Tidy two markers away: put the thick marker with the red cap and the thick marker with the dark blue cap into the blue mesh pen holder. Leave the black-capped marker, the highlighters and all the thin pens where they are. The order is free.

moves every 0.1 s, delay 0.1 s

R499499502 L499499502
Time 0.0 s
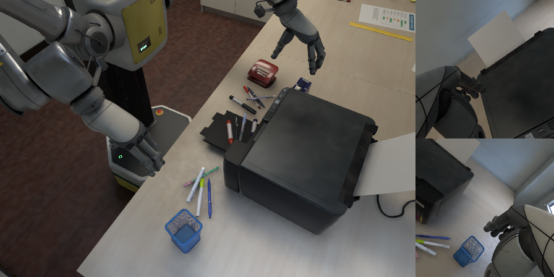C552 R462629345502600502589499455104t509490633i525612635m507613635r489613631e370550402 L563628421496600501413497549104t509510633i525388635m506387635r489387631e554590520

Ri499500500m500498500
Ri497500500m499479498r500489501
R500498501i494500500m498453484r499455493 L500499501
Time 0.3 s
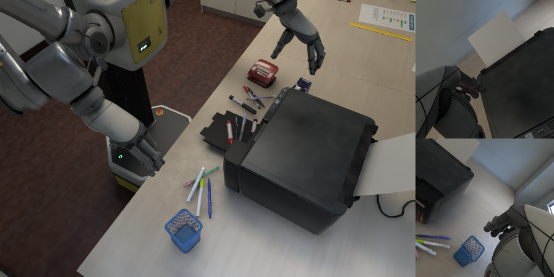C552 R462629345502600502589499455104t509490633i524612635m506610635r489613631e370550402 L563628421496600501413496549104t509510633i525388635m506387635r489387631e554590520

Ri493500499m500443458r499438468
Rm501461455r500450443
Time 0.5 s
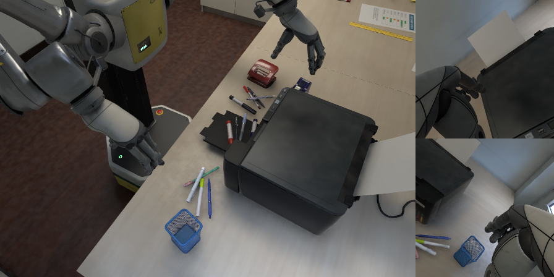C552 R462629345502600502589499455093t509490633i521612635m505586631r488593632e370550402 L563628421496600501413496549104t509510633i525388635m506387635r489387631e554590520

Rm502485469r500478452
Rr501496479
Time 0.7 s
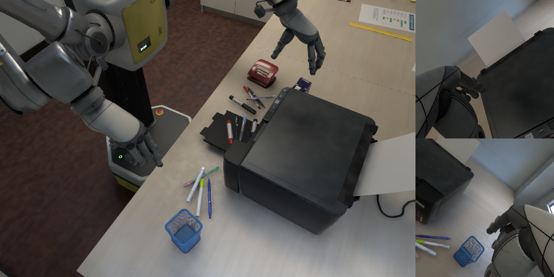C552 R462629345502600502589499455074t509490633i517612634m506548590r488544585e370550402 L563628420496600501413496549104t509510633i525388635m506387635r489387631e554590520

Rm500499494r501500493
Rm500500496
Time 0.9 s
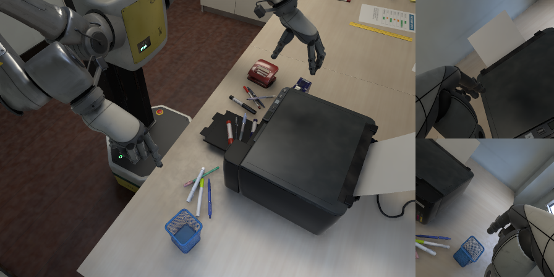C552 R462629345502600502589499455074t509490633i517612634m507547585r488543574e370550402 L563628420496600501413496549104t509510633i525388635m506387635r489387631e554590520

Rm500500497
R499500502 L500497502
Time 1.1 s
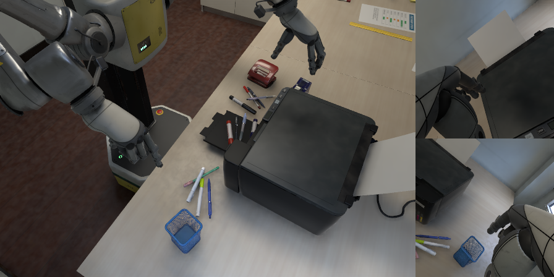C552 R462629345502600502589499455073t509490633i517612634m507547581r489543572e370550402 L563628420496600501413496549104t509510633i525388635m506387635r489387631e554590520

Re502498496 L500495502e500497499
Re502495494 L499493502e500495499
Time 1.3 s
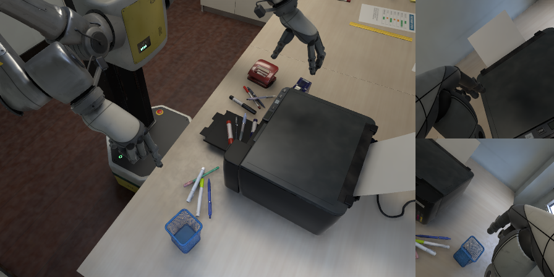C552 R462629345502600502589499455073t509490633i517612634m507547581r489543572e370550402 L563627421496600501413496549104t509510633i525388635m506387635r489387631e554589520

Re503494494 L499492501e500494498
Re503494493 L499491501e500493498
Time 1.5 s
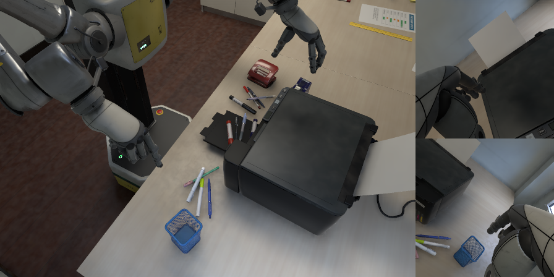C552 R462629345502600502589499455073t509490633i517612634m507547581r489543572e370548401 L563626421496600501413496549104t509510633i525388635m506387635r489387631e554588520

Re503493492 L500489502e500491499
Re503491492 L500487502e500489499
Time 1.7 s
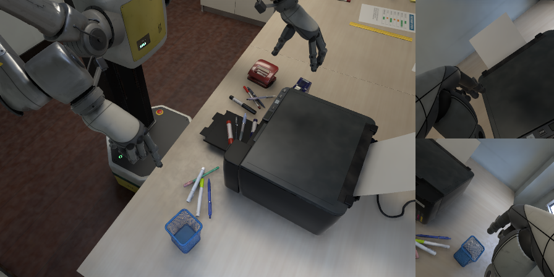C552 R462629345502600502589499455073t509490633i517612634m507547581r489543572e370547401 L563624420496600501413496549104t509510633i525388635m506387635r489387631e554587520

Re503490491 L499486502e500487499
Re504490490 L499484501e500486498
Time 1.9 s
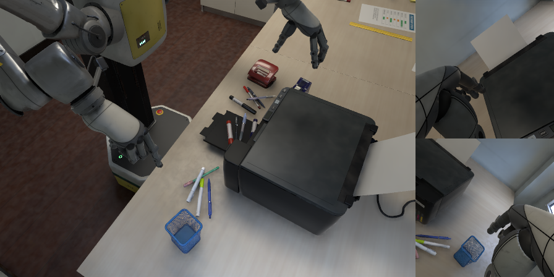C552 R462629345502600502589499455073t509490633i517612634m507547581r489543572e371544399 L563621421496600501413496549104t509510633i525388635m506387635r489387631e554582520

Re504489489 L500483501e500485498
Re504488489 L500482502e500484499
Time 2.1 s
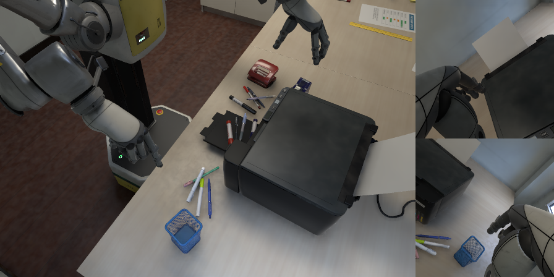C552 R462629345502600502589499455073t509490633i517612634m507547581r489543572e371543398 L563618421496600501413496549104t509510633i525388635m506387635r489387631e554581520

Re505488488 L499481502e500482499
Re505487487 L499479502e500481498
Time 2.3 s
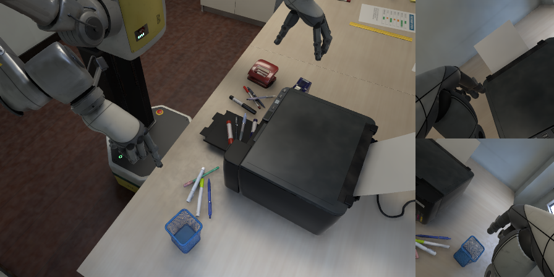C552 R462629345502600502589499455073t509490633i517612634m507547581r489543572e371540396 L563615421496600501413496549104t509510633i525388635m506387635r489387631e554577520

Re505487487 L500478502e500481498
Re506488487 L500478501e500481498
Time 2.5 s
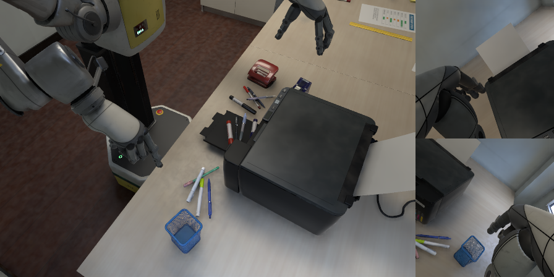C552 R462629345502600502589499455073t509490633i517612634m507547581r489543572e372537394 L563610421496600501413496549104t509510633i525388635m506387635r489387631e554572520

R500500501e506488487 L499478501e499480498
Re506488487 L499477502e499480498
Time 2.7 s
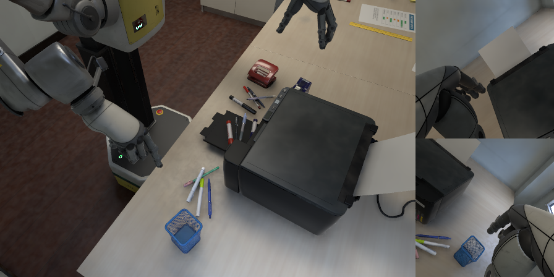C552 R462629345502600502589499455073t509490633i517612634m507547581r489543572e373534391 L563605421496600501413496549104t509510633i525388635m506387635r489387631e554568520

R499499502e505489487 L500477502e500480498
Re505489487 L500477502e499480498
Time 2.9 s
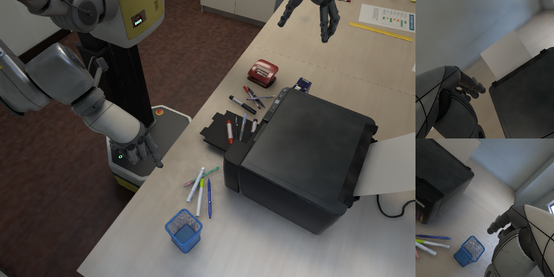C552 R462630345502600502589499455073t509490633i517612634m507547581r489543572e374531389 L563600420496600501413496549104t509510633i525388635m506387635r489387631e554563520

Re506489487 L499477502e499480498
Re506490487 L499478502e500481498
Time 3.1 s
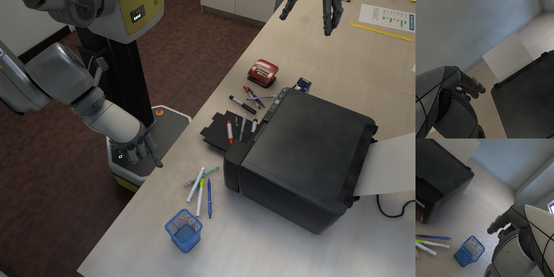C552 R462630345502600502589499455073t509490633i517612634m507547581r489543572e374529386 L563596420496600501413496549104t509510633i525388635m506387635r489387631e554558520

Re506491487 L499479502e500482498
Re506491487 L500480502e500482498
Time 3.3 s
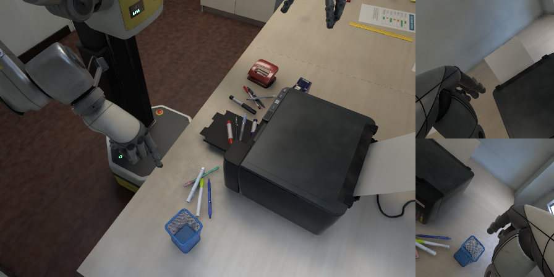C552 R462630345502600502589499455073t509490633i517612634m507547581r489543572e376525383 L563590421496600501413496549104t509510633i525388635m506387635r489387631e554552520

Re506491487 L500480501e500482498
Re506491487 L499480501e500481498
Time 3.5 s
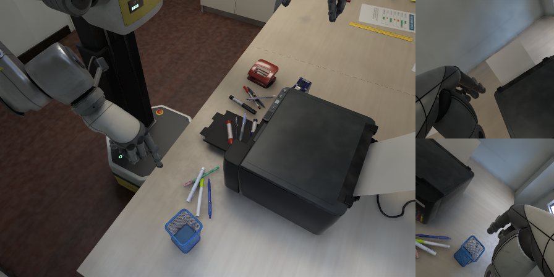C552 R462630345502600502589499455073t509490633i517612634m507547581r489543572e377524381 L563586421496600501413496549104t509510633i525388635m506387635r489387631e554549520

R499498501e506492487 L499479502e500481498
Re506493487 L499480502e500482498
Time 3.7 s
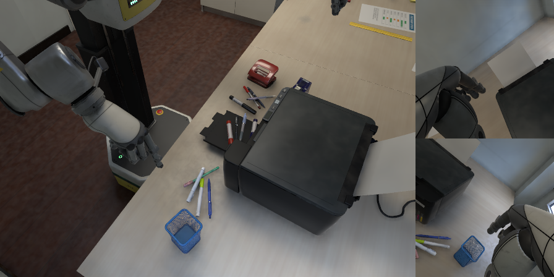C552 R462630345502600502589499455073t509490633i517612634m507547581r489543572e378521379 L563582420496600501413496549104t509510633i525388635m506387635r489387631e554545520

R499498502e506493488 L500481502e500483498
Re506494488 L500483502e500483498
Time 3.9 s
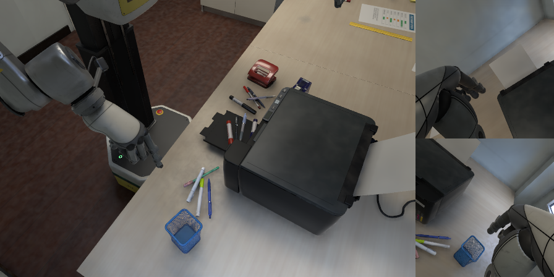C552 R462629345502600502589499455073t509490633i517612634m507547581r489543572e379519375 L563577420496600501413496549104t509510633i525388635m506387635r489387631e554539520

Re505494488 L500484502e501484498
Re504495490 L499485502e501486498
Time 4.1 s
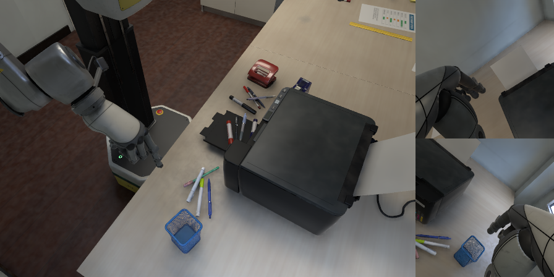C552 R462629345502600502589499455073t509490633i517612634m507547581r489543572e380518374 L563574420496600501413496549104t509510633i525388635m506387635r489387631e554537520

Re504497492 L499486502e500488498
Re503498494 L499488502e500490498
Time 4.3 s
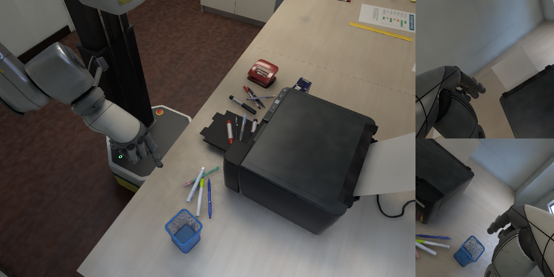C552 R462629345502600502589499455073t509490633i517612634m507547581r489543572e381516372 L563571420496600501413496549104t509510633i525388635m506387635r489387631e554533520

Re502498494 L499489502e500492498
R499497502 L500491502e500494498
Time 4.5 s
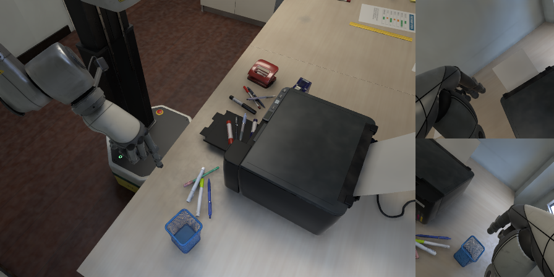C552 R462630345502600502589499455073t509490633i517612634m507547581r489543572e381515370 L563568420496600501413496549104t509510633i525388635m506387635r489387631e554530520

L500493502e499494497
L499495502
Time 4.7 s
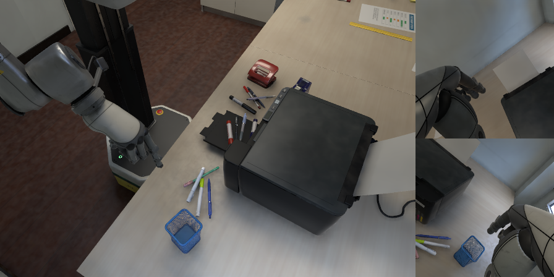C552 R462629345502600502589499455073t509490633i517612634m507547581r489543572e381515370 L563567420496600501413496549104t509510633i525388635m506387635r489387631e554529520

L499496502
hold
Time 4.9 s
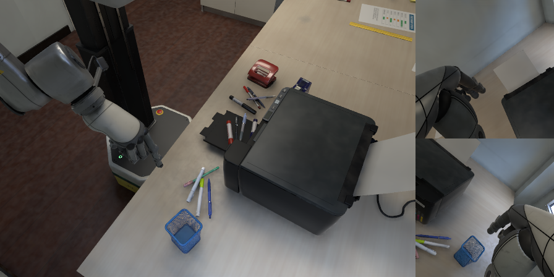C552 R462629345502600502589499455073t509490633i517612634m507547581r489543572e381515369 L563566421496600501413496549104t509510633i525388635m506387635r489387631e554528520

hold
hold
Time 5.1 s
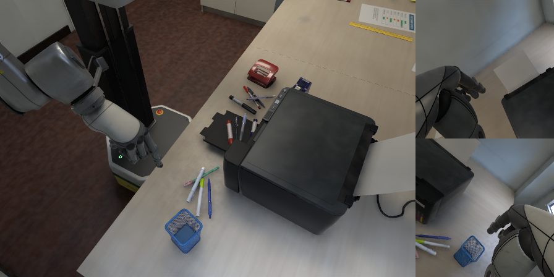C552 R462629345502600502589499455073t509490633i517612634m507547581r489543572e381515369 L563565421496600501413496549104t509510633i525388635m506387635r489387631e554528520

R499498501
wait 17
R502486514499497499500t501505501i500492502
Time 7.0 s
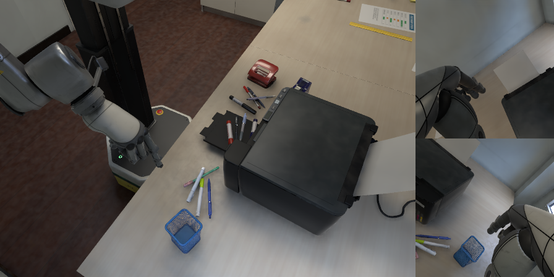C552 R462629345502600502589499455073t509490633i517612634m507547581r489543572e381515369 L563565421496600501413496549104t509510633i525388635m506387635r489387631e554528520

R505475527499493498500t501508501i499488502
R509472537499490496500t502510500i500487501
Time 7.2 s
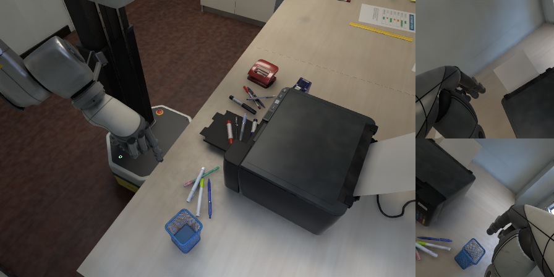C552 R463626348503600501591498458068t509493634i517607635m507547581r489543572e381513371 L563566420496600501413496549104t509510633i525388635m506387635r489387631e554528520

R513476543500487493500t502510500i500489500
R516483543502485491500t502510500i500490500
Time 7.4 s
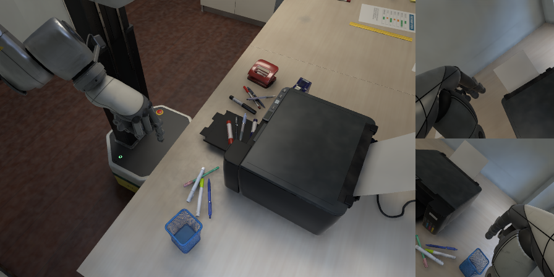C552 R466620357507600500594494466056t510500634i516598636m507547581r489543572e378510374 L563565421496600501413496549104t509510633i525388635m506387635r489387631e554528520

R517492541503485490500t502510500i500490500
R518501538503485489500t502510500i500490500
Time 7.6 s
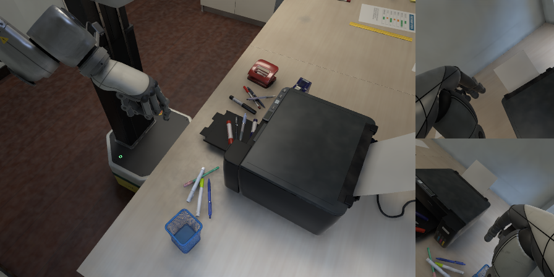C552 R469616366514599503596487477047t511506634i516592636m507547581r489543572e373513374 L563565421496600501413496549104t509510633i525388635m506387635r489387631e554528520

R520509537503485488500t502510500i500490500
R523516537502485488500t502510500i500490500
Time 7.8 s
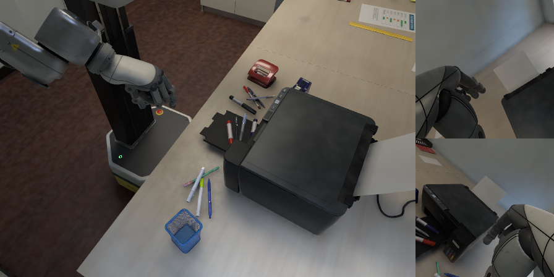C552 R475618377523597508597477490035t513514634i516583636m507547581r489543572e367527368 L563565420496600501413496549104t509510633i525388635m506387635r489387631e554528520

R525521537501486488500t501509500i500493500e497574475
R527526536500488490500t501508500i500494499e505575477
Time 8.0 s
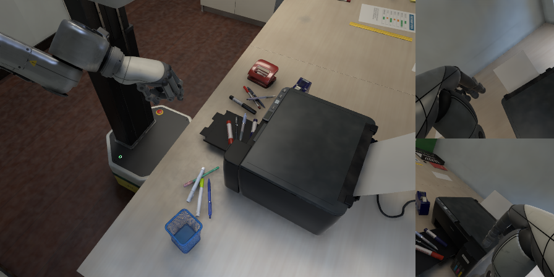C552 R480623385531594512595469500026t514521634i516578636m507547580r489543572e366542363 L563565420496600501413496549104t509510633i525388635m506387635r489387631e554527520

R527531535498490492500t501508500i500495499
R530534533495492495500t500502500i501493499m500500499
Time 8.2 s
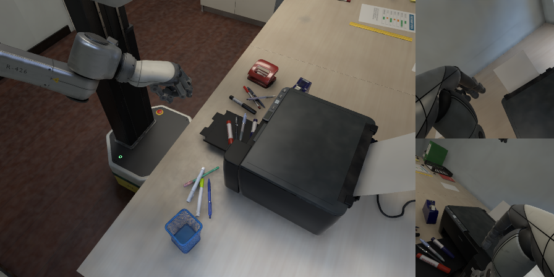C552 R486629392535593513593463508019t514525634i517575635m507547580r489543572e370557358 L563565421497600501413497549104t509510633i525388635m506387635r489387631e554527520

R531536531492496499500t501515496i503479495m500500497r500501497
R530537529490499504500t500501500i499500500m500501500r501500500
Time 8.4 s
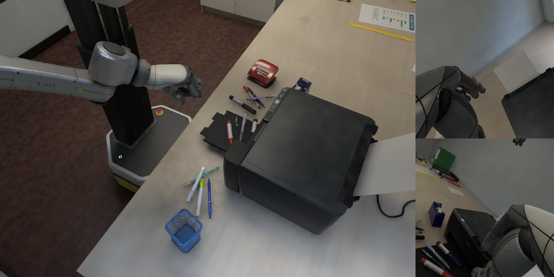C552 R492635397537592511592462513016t515527634i517571635m507547580r489543571e374563357 L563565420497600501413497549104t509510633i525388635m506387635r489387631e554527520

R528537527489501508500t500503500i499501501m500500501
R527538526488503511500t499495502i498510503
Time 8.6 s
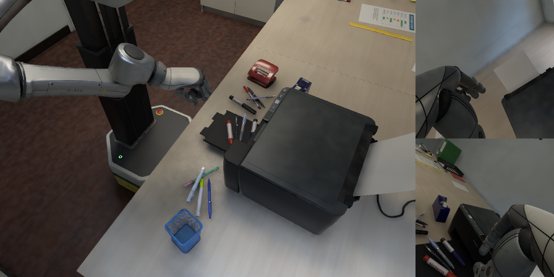C552 R498644403533594504593467516009t516532633i517566634m507547579r489543571e386572353 L563565420497600501413496549104t509510633i525388635m506387635r489387631e554527520

R526539525487504513500
R526541524487505514500r499500500
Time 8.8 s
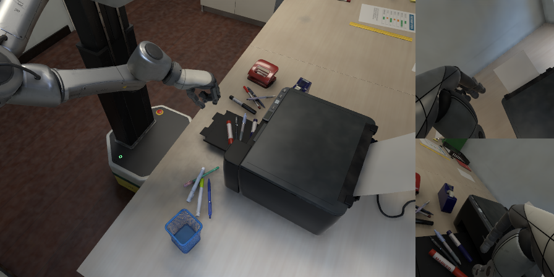C552 R504653408525597495596476516013t515530634i517570635m507547580r490543571e400581352 L563565421496600501413496549104t509510633i525388635m506387635r489387631e554527520

R526543522488506513500
R525544520491506511500e561534521
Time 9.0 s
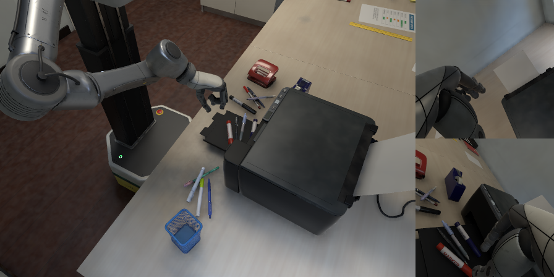C552 R510663413514598486598488515015t515529634i516572636m507547580r489543571e416589354 L563565421497600501413496549104t509510633i525388635m506387635r489387631e554527520

R523543517493505509500e550530523
R518537511496504505500e534525520
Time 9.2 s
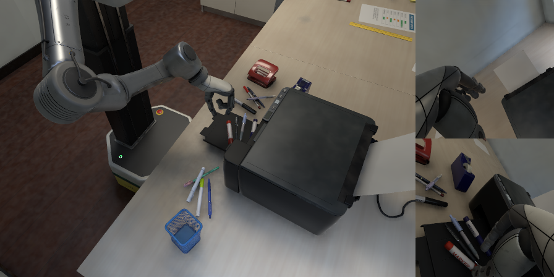C552 R515673417506598479599496511015t515528634i516572636m507547580r489543571e430597359 L563565421496600501413496549104t509510633i525388635m506387635r489387631e554527520

R513529506498502502500
R506516503
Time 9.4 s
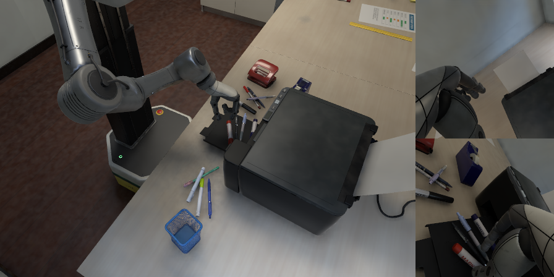C552 R520683419502597477600500509015t515528634i516572636m507547580r489543571e439604365 L563566421496600501413496549104t509510633i525388635m506387635r489387631e554527520

hold
hold
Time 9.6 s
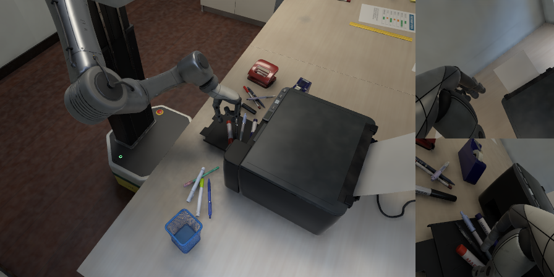C552 R520684419502597476600500509015t515528634i516572636m507547580r489543571e439605365 L563565421496600501413496549104t509510633i525388635m506387635r489387631e554527520

R500499501
R501500502
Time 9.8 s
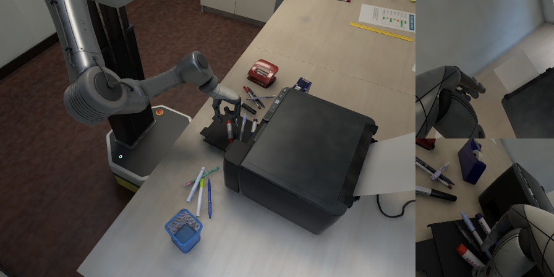C552 R520684419502597476600500509015t515528634i516572636m507547580r489543571e439605365 L563565421496600501413496549104t509510633i525388635m506387635r489387631e554527520

R503502506
R505505510
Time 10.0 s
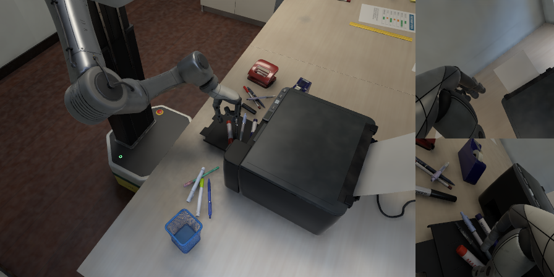C552 R521685420502597476600500509015t515528634i516572636m507547580r489543571e440606366 L563565421496600501413496549104t509510633i525388635m506387635r489387631e554527520

R503512508
R501518503
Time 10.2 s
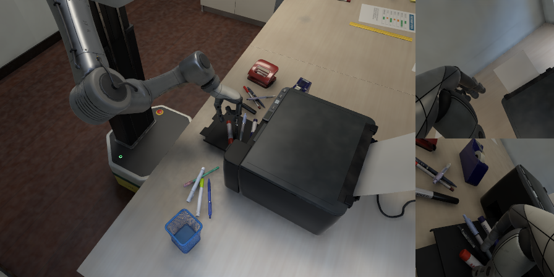C552 R522687422502597476600500509015t515528634i516572636m507547580r489543571e441608368 L563565421496600501413496549104t509510633i525388635m506387635r489387631e554527520

R500518501
R499513500
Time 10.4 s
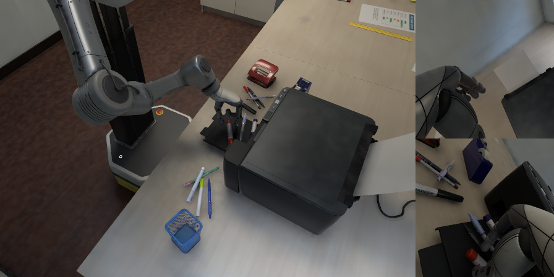C552 R522691422502597476600500509015t515528634i516572636m507547580r489543571e441610369 L563565421496600501413496549104t509510633i525388635m506387635r489387631e554527520

R499507501
hold
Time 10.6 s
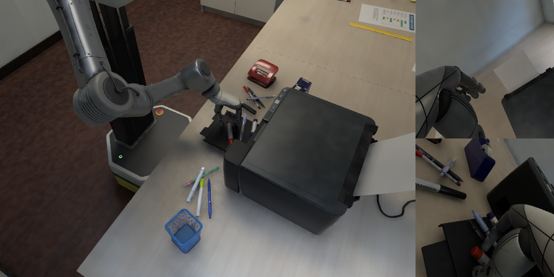C552 R522693422502597476600500509015t515528634i516571636m507547580r489543571e440612370 L563565421496600501413496549104t509510633i525388635m506387635r489387631e554527520

hold
Ri500502500
